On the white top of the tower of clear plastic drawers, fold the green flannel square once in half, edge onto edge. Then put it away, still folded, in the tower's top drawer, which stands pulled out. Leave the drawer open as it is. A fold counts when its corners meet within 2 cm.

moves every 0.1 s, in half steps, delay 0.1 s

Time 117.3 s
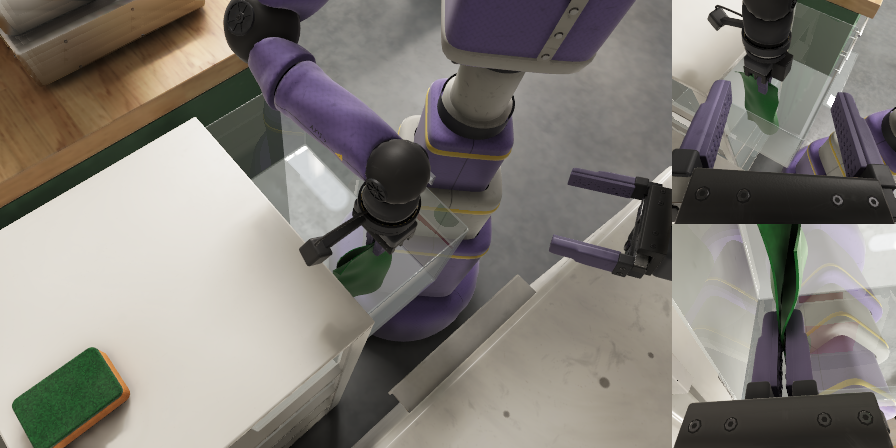C564 R518651314500600500435500576003e483599358 L555599303412526540542500591068e627595331

hold
hold
hold
hold
hold
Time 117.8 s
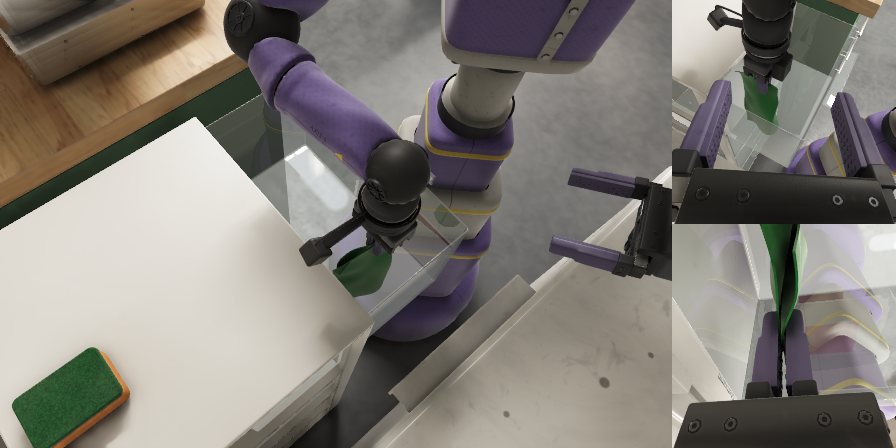C564 R518651314500600500435500576003e483599358 L555599303412526540542500591068e627595331

R493514510
R487530517497500498500
R479530524495500496500
R473522532
R468520539497502498500
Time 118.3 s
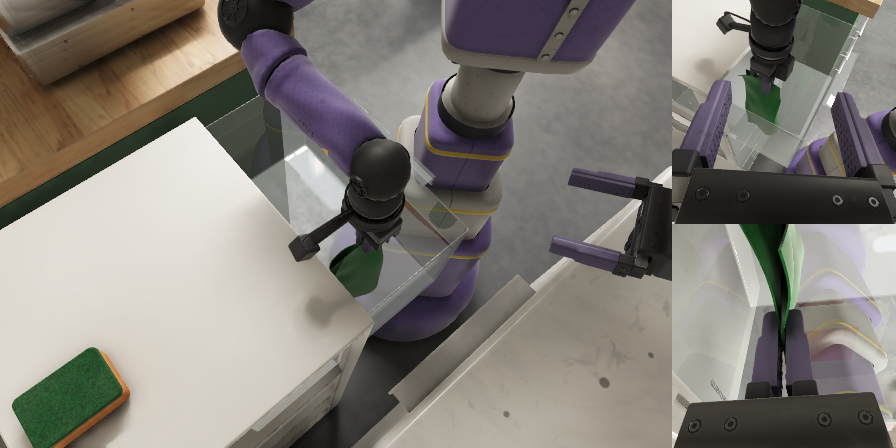C564 R514657319502600498435503576003e479598364 L555599303412526540542500591068e627595331

R464522541495502496500
R462524544497500498500
R463526545497500498500
R462532546497500498500
R460536545497500498500
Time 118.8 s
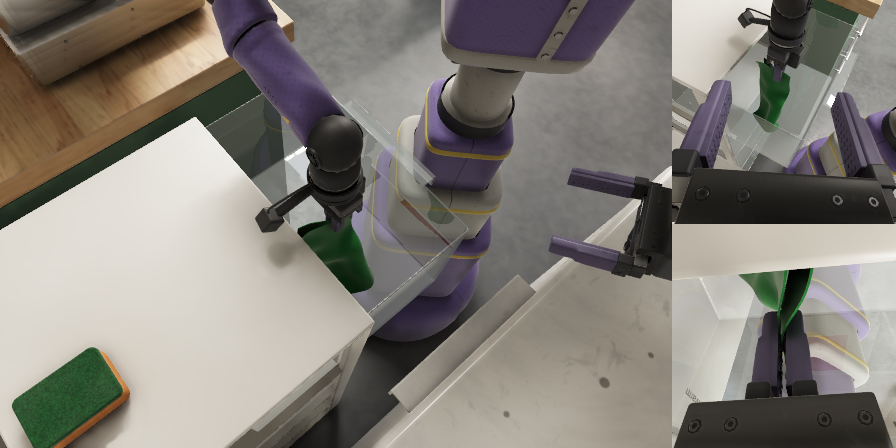C564 R503665331505600494436508576003e472592375 L555599303412526540542500591068e627595331

R460542545497500498500
R462548544497500498500
R463552542496500499500
R466556542494502498500
R468558541
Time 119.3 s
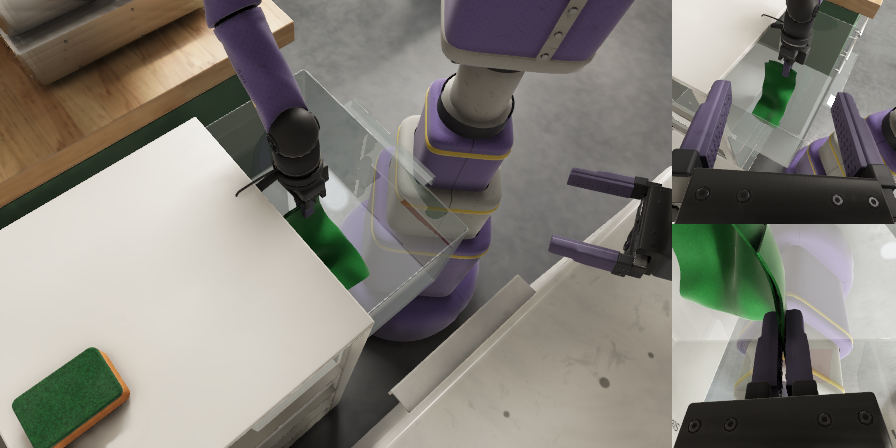C564 R492679342508599491436512576003e471591381 L555599303412526540542500591068e627595331

R471556538497500498500e510518500
R475552533497500498500
R477548527497500498500
R482540524
R488530519
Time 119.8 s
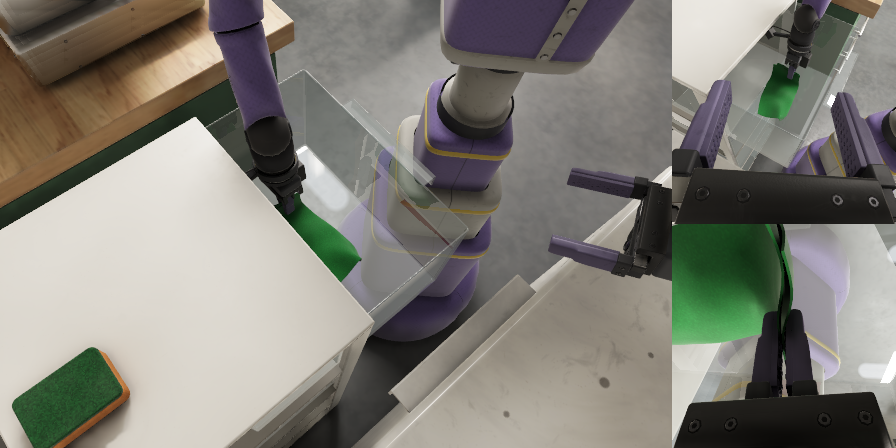C564 R484694351510599488436516575003e475597381 L555599303412526540542500591068e627595331

R493516512
R500508507
R502504504
hold
hold
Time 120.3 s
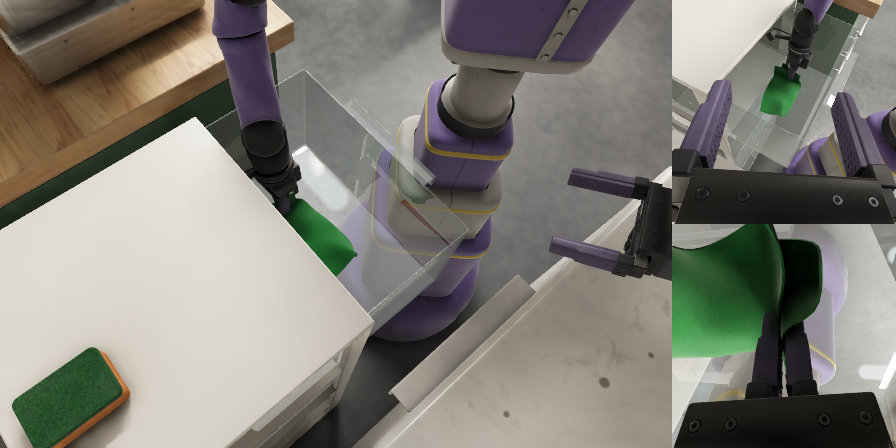C564 R483696352510599488436516576003e476598381 L555599303412526540542500591068e627595331

R502484504502500501500
R501464506503500502500
R500442503504500505500
R500424503505500506500
R501414506508500506500
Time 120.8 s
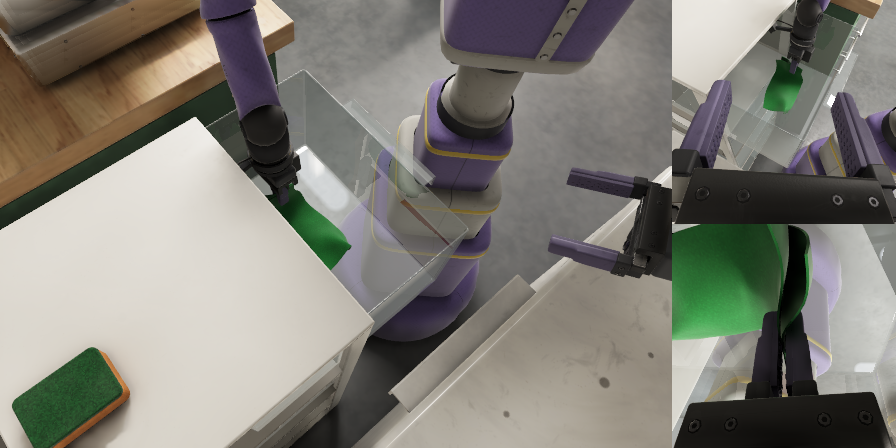C564 R483684352507599491436511576003e470589384 L555599303412526540542500591068e627595331

R501410508508500506500
R501410508508500506500
R501412508508500506500
R500420510506500505500
R502430511506500505500
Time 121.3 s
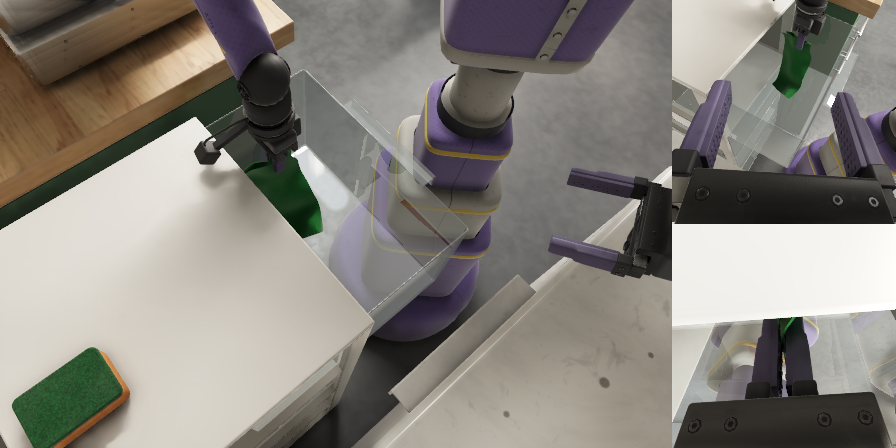C564 R482661354502600498435503576003e463568382 L555599303412526540542500591068e627595331

R504440508505500504500
R504452505
R504472505
hold
R503496502
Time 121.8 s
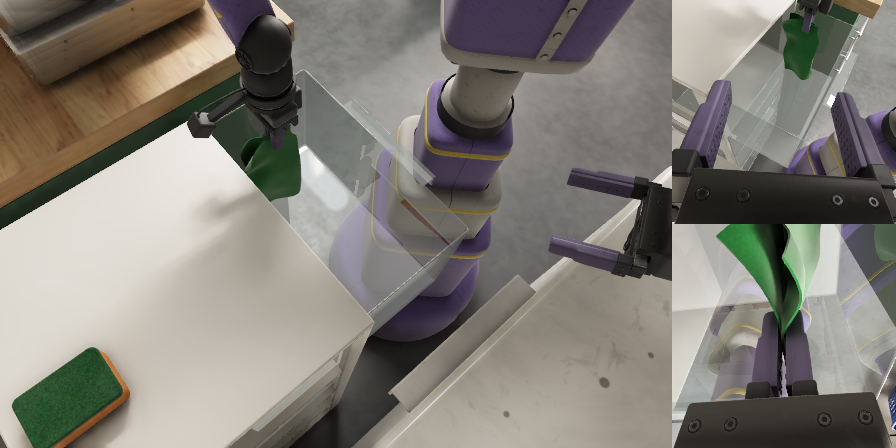C564 R483651355500600500435500576003e462558380 L555599303412526540542500591068e627595331

hold
hold
hold
hold
hold
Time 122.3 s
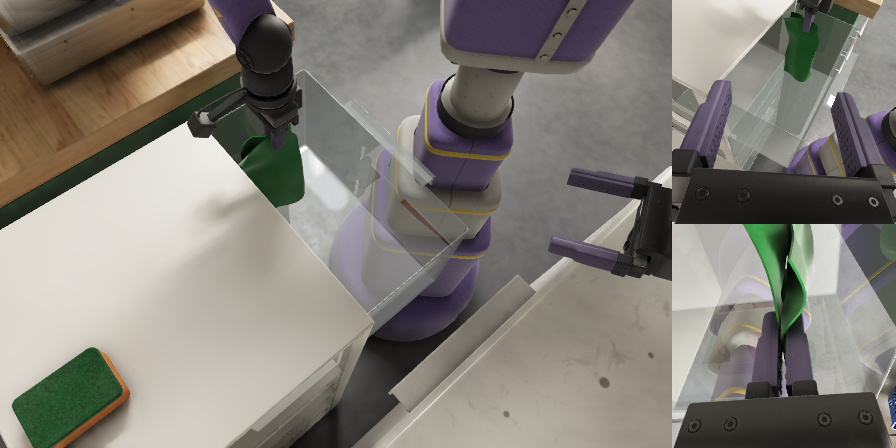C564 R483651355500600500435500576003e462558380 L555599303412526540542500591068e627595331

hold
hold
hold
hold
hold
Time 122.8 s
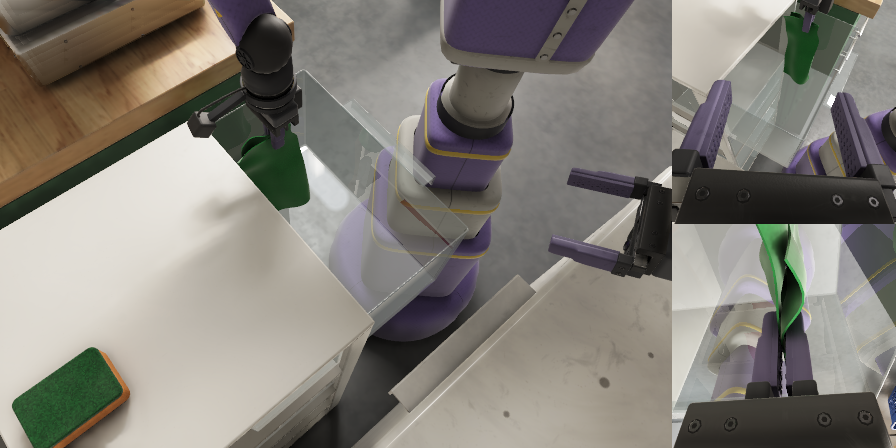C564 R483651355500600500435500576003e462558380 L555599303412526540542500591068e627595331

hold
hold
hold
hold
hold
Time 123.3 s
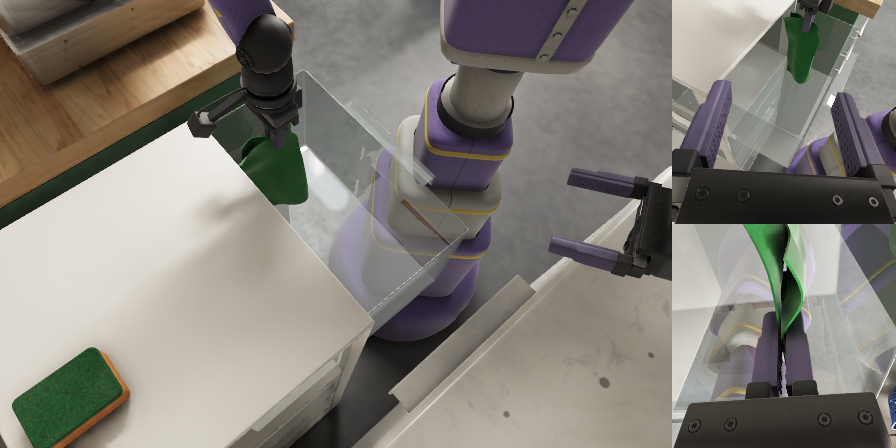C564 R483651355500600500435500576003e462558380 L555599303412526540542500591068e627595331

hold
hold
hold
hold
hold
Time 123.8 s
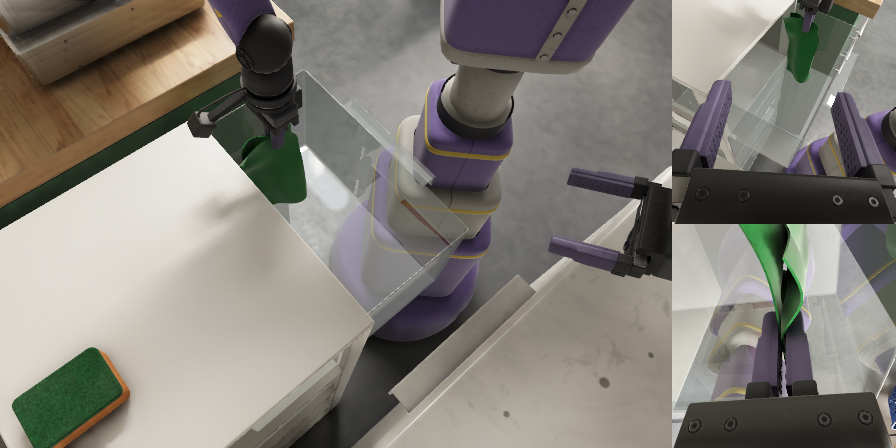C564 R483651355500600500435500576003e462558380 L555599303412526540542500591068e627595331

hold
hold
hold
hold
hold
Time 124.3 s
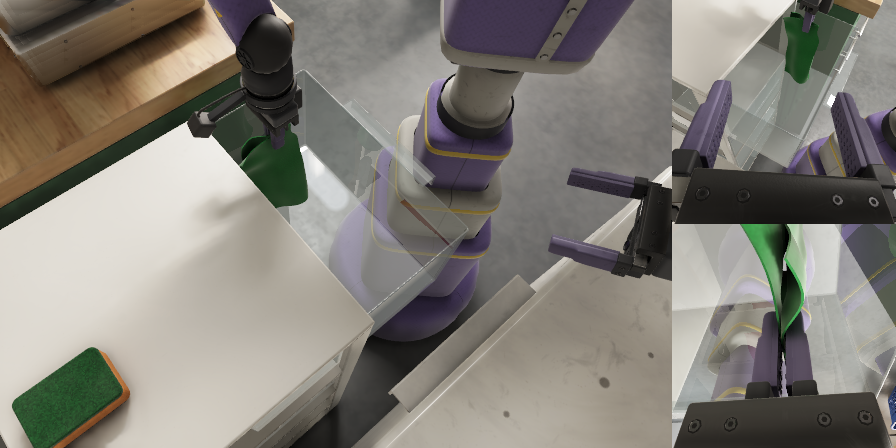C564 R483651355500600500435500576003e462558380 L555599303412526540542500591068e627595331

hold
hold
hold
hold
hold
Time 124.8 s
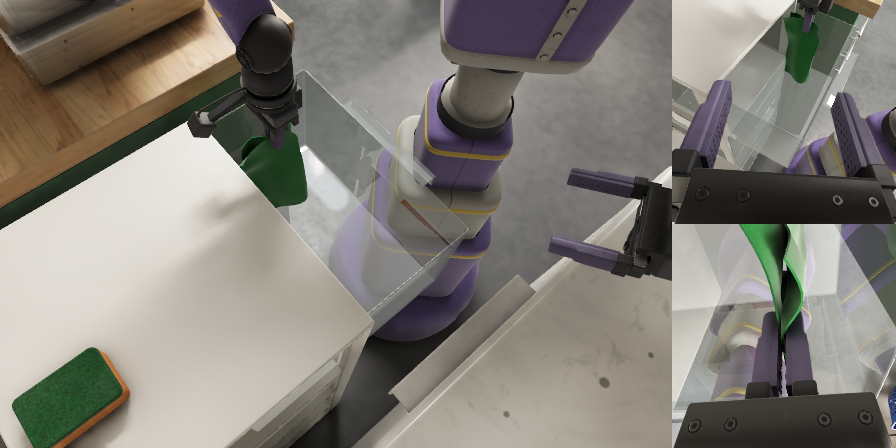C564 R483651355500600500435500576003e462558380 L555599303412526540542500591068e627595331

hold
hold
hold
hold
R512496491
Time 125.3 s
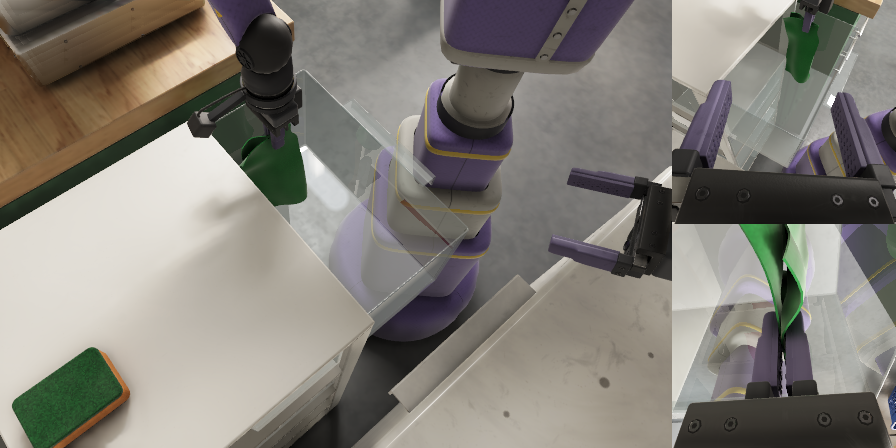C564 R483651355500600500435500576003e462558380 L555599303412526540542500591068e627595331

R524496475
R539496459
R552496444
R561498433
R565498429e531604473
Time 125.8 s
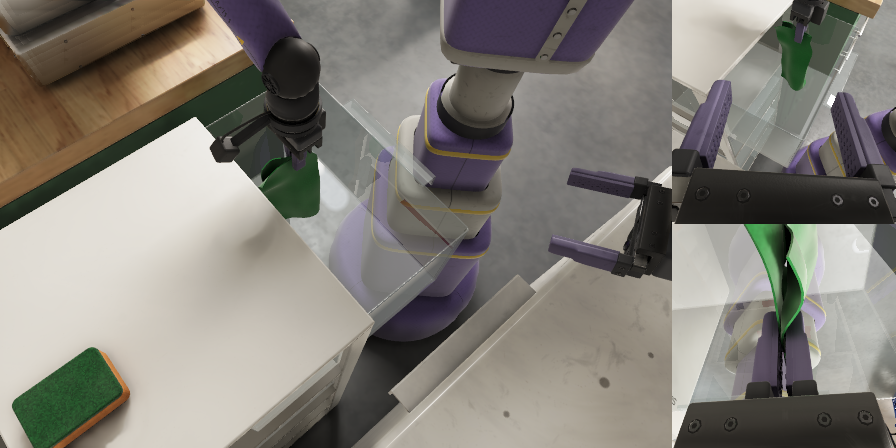C564 R494650342500600500436500576003e464575380 L555599303412526540542500591068e627595331

R563498427e540596458
R563500427e547586445
R563500430e552570439
R560500435
R551502443
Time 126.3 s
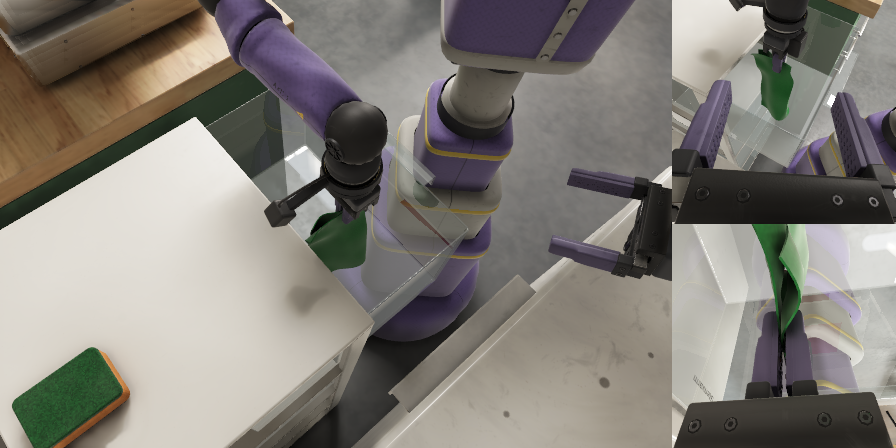C564 R511651322500600500435500576003e477596366 L555599303412526540542500591068e627595331

R541504453
R530502467
R520502480
R512502491
hold
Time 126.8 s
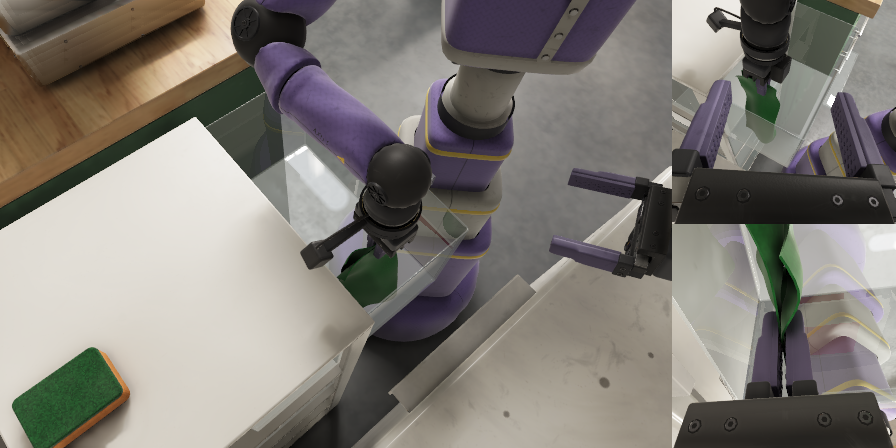C564 R519652313500600500435500576003e485601358 L555599303412526540542500591068e627595331

hold
hold
hold
hold
R498500503
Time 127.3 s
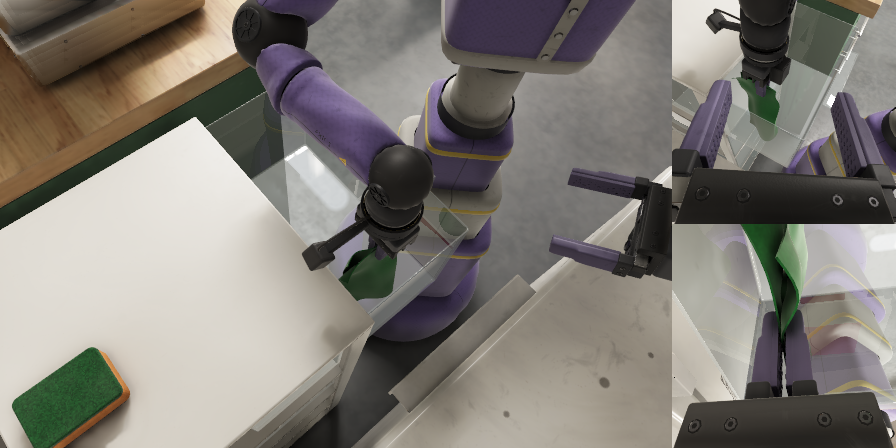C564 R519652313500600500435500576003e485601358 L555599303412526540542500591068e627595331

hold
hold
hold
hold
hold
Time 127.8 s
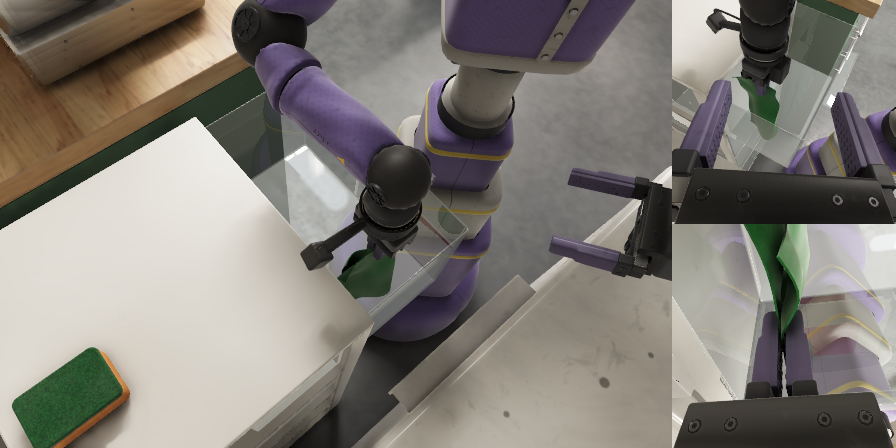C564 R519652313500600500436500576003e484601358 L555599303412526540542500591068e627595331

hold
hold
hold
hold
hold
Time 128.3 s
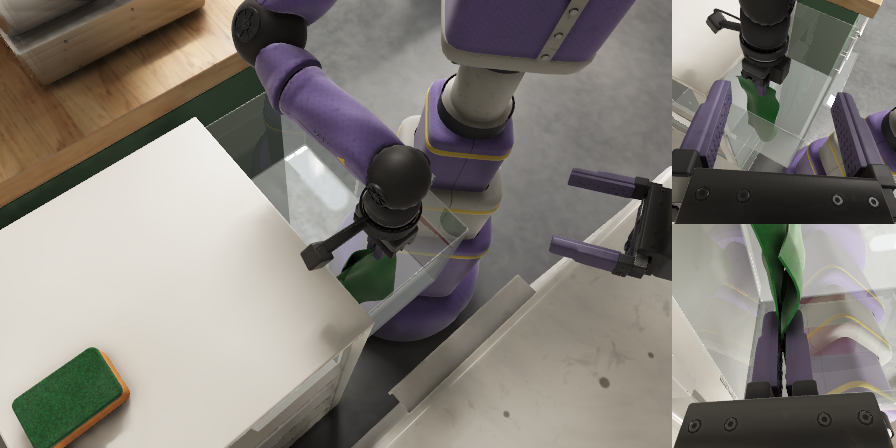C564 R519652313500600500436500576003e484601358 L555599303412526540542500591068e627595331

hold
hold
hold
hold
hold
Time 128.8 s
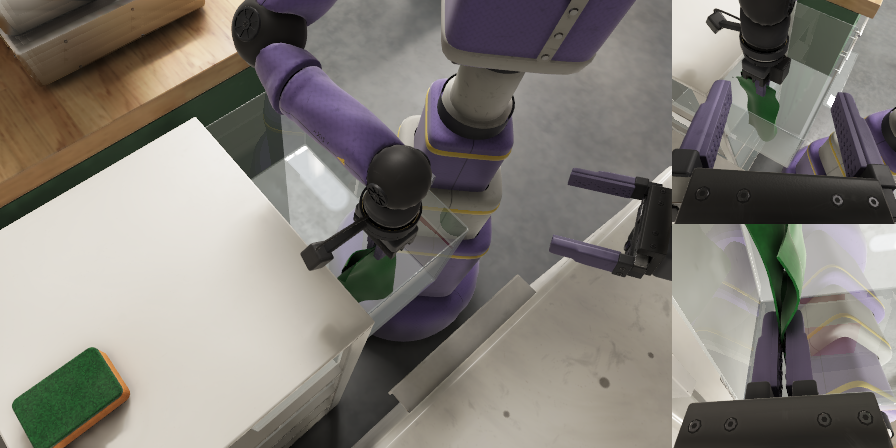C564 R519652313500600500436500576003e484601358 L555599303412526540542500591068e627595331

hold
hold
hold
hold
R502508501
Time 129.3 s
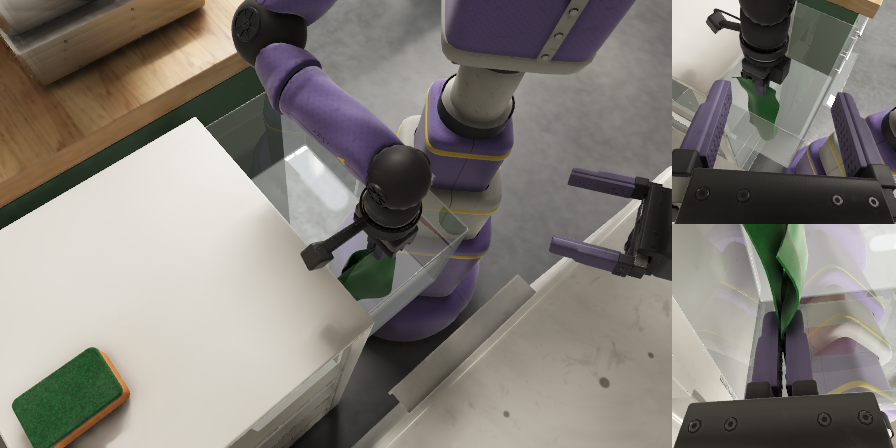C564 R519652313500600500436500576003e484601358 L555599303412526540542500591068e627595331

R502516501
R500514503
R488508516
R443510568497500498500
R401518616494500495500
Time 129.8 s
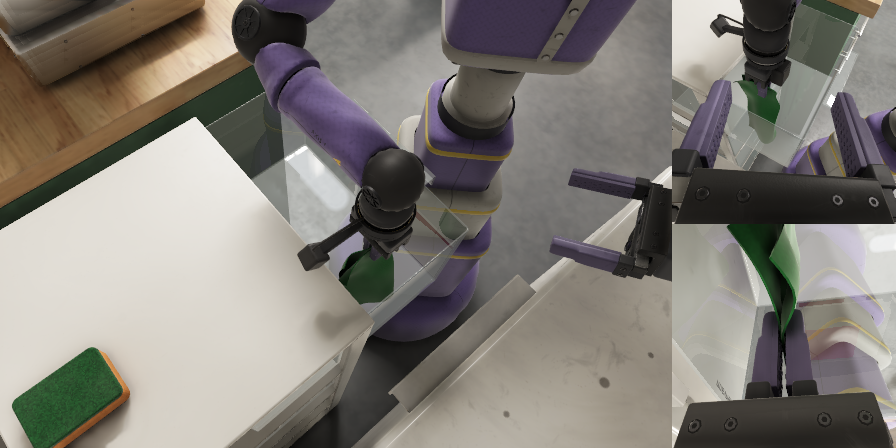C564 R513656319501600499436502576003e480599365 L555599303412526540542500591068e627595331

R397534622494500495500
R411550603495500496500
R431560578495500496500
R449558557497500498500
R473534532
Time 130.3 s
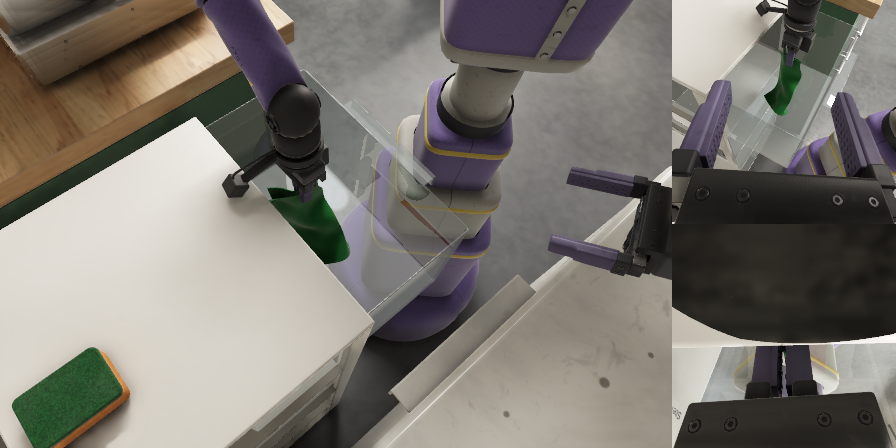C564 R491670344505600493436508576003e468584383 L555599303412526540542500591068e627595331

R493508512
R502498504500500500500
R502498501
hold
hold
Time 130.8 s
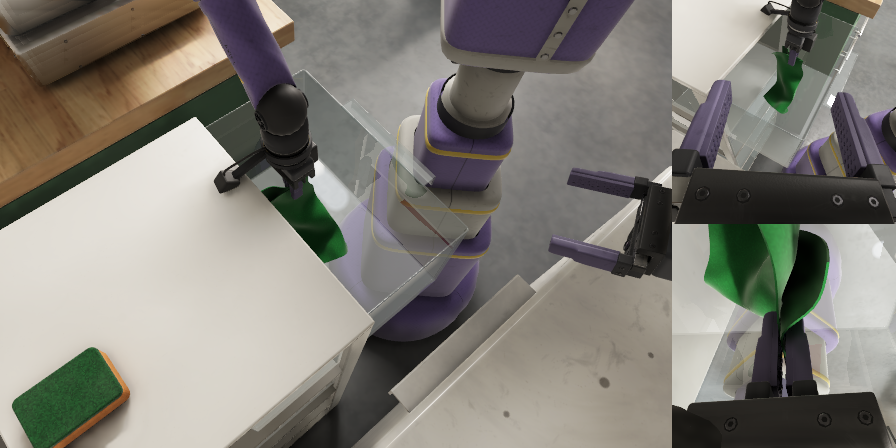C564 R489671346506600493436509576003e468584384 L555599303412526540542500591068e627595331

hold
hold
hold
hold
hold
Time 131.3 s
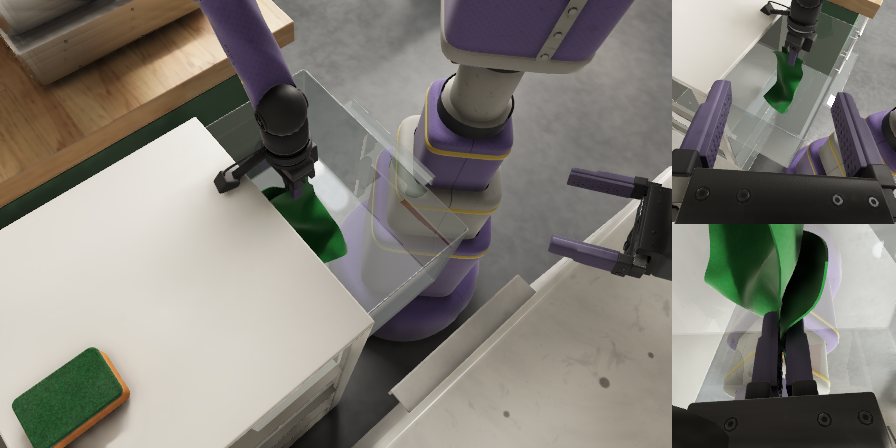C564 R489671346506600493436509576003e468584384 L555599303412526540542500591068e627595331

R498472509502500501500
R493444512503500502500
R495434514505500504500
R499432512506500505500
R506428502508500506500
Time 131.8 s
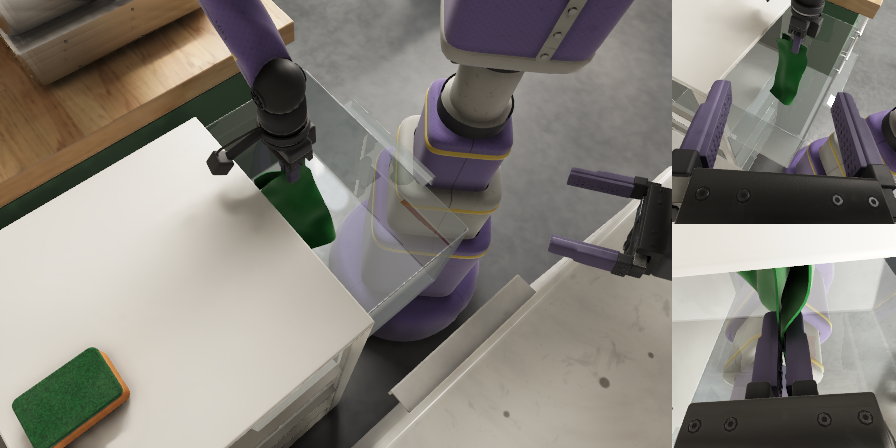C564 R488658348503600497435504576003e463571382 L555599303412526540542500591068e627595331

R517424491508500506500
R530416480
R539410472502502501500
R544402463498508499500
R544396458497516498500
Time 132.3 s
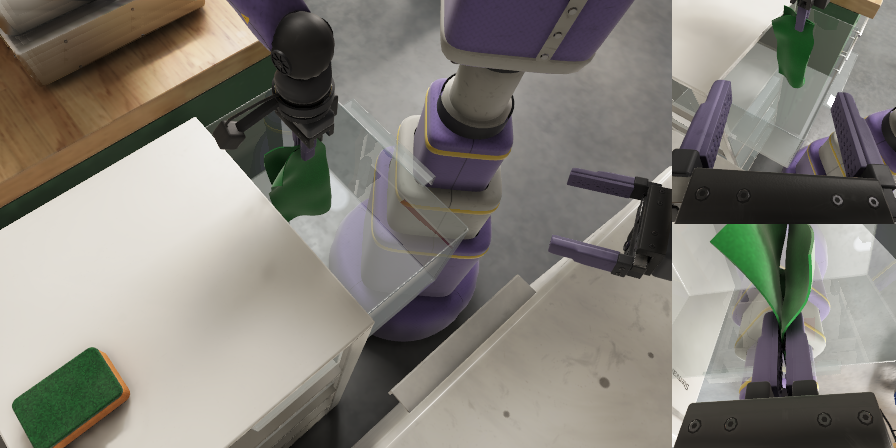C564 R496634341500600499438501578003e462563379 L555599303412526540542500591068e627595331

R545392454494528495500
R545392451489540494500
R542394449483550492500e518562443
R538396446479558491500e522536421
R537402445476560495500e522508409
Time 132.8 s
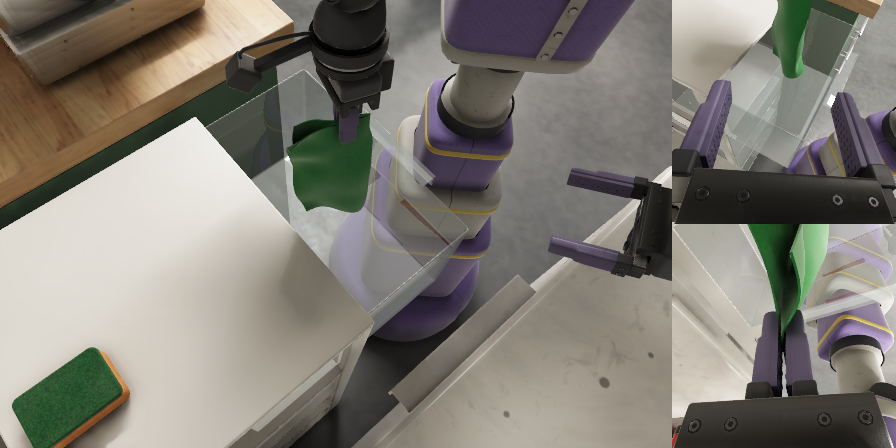C564 R507604327503599486474514596003e465574367 L555599303412526540542500591068e627595331

R534412448475560496500e525486408
R527428455476554499500e524474423
R519446465479544501500e519470442
R513464480484530501500e516476462
R507480490492518501500e509486479
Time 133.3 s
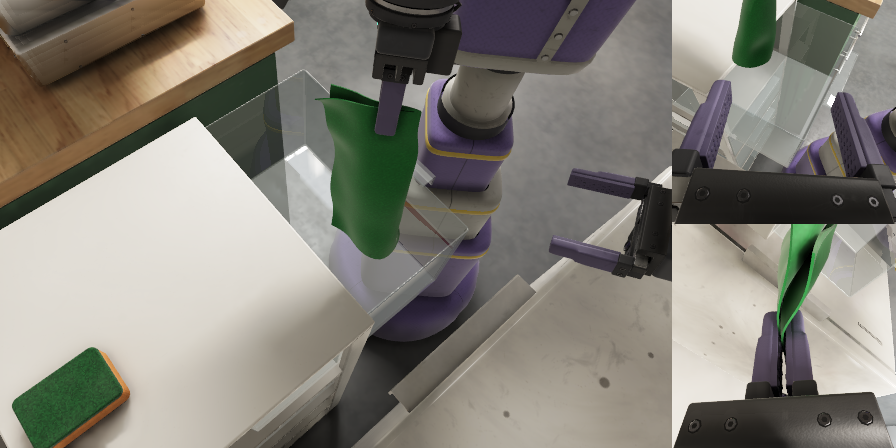C564 R514587315494594468517533593003e471568349 L555599303412526540542500591068e627595331

R504492498497508500500
hold
hold
hold
hold
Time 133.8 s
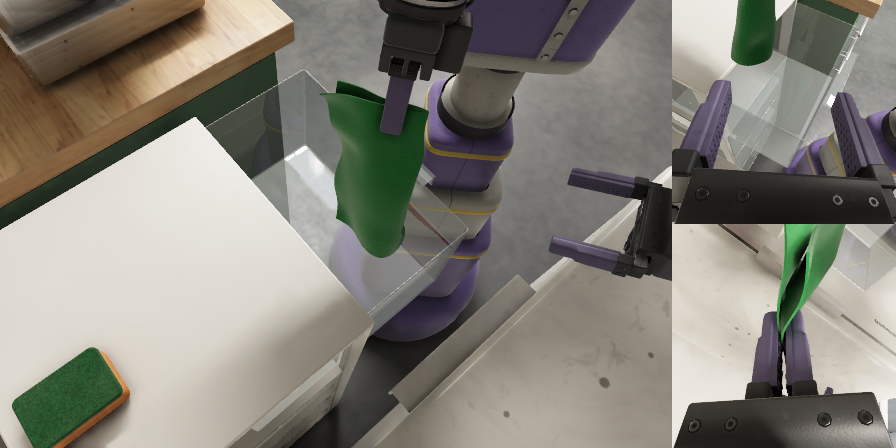C564 R514586315492594467520534592003e471567348 L555599303412526540542500591068e627595331

R500498503498502499500
hold
hold
hold
hold
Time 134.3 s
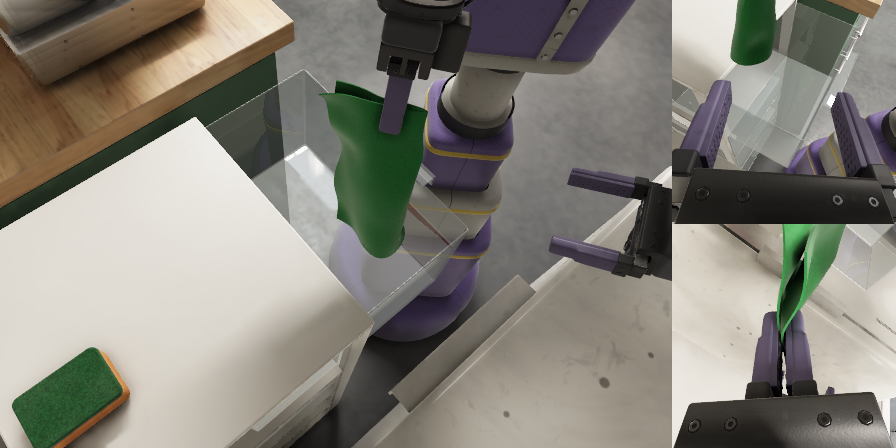C564 R514586315493594466521534591003e471567349 L555599303412526540542500591068e627595331

hold
hold
R503504502502494501500
R506510502504486501500e496496505
R509520502511474498500e490490513
